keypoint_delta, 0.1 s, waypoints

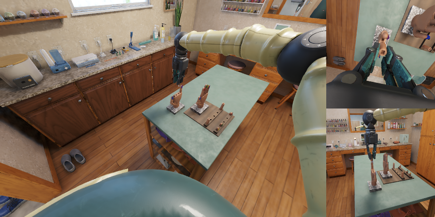R 98 428 676, -1 100 1, 69 1 -72, 17. Base. Camera 685, 0 72 70, 100 0 0

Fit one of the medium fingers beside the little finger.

R503551498500499498491500507 B500500500
